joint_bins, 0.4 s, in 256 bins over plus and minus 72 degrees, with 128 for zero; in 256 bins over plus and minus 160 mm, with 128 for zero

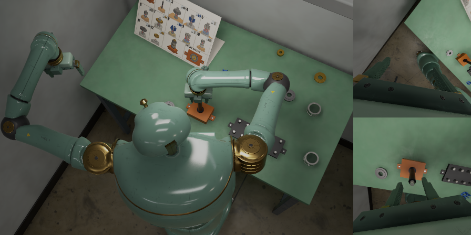R joints 76 28 -93 113 104 -104 -55, 362 -77 1007, 0 0 -100, -11 -99 0, 50. L joints 107 74 -82 103 153 -141 85, 394 419 1250, 0 0 -100, 0 -100 0, 110. Torso joints 448. Base. Camera -265 -117 2548, 34 8 -94, 0 -100 -9

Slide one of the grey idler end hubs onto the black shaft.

133 121 129 131 125 124 125 115 128 128 128 128 128 128 128 255 128 128 128 128
